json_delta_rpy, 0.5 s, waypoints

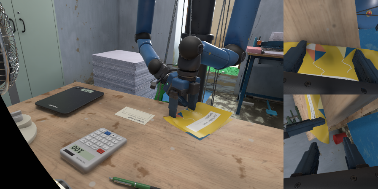R 290 78 15, 36 84 -41, -17 -37 -91, 50. L 397 84 14, 0 0 -100, -89 45 0, 94. Camera 1008 217 325, -83 -41 -39, -46 89 3

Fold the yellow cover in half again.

{"right": {"position": {"x": 22.0, "y": 43.0, "z": -6.5}, "rotation": {"roll": -0.1, "pitch": -0.4, "yaw": 0.0}}, "left": {"position": {"x": -0.8, "y": 0.1, "z": -6.2}, "rotation": {"roll": -0.5, "pitch": -0.3, "yaw": 0.3}}}
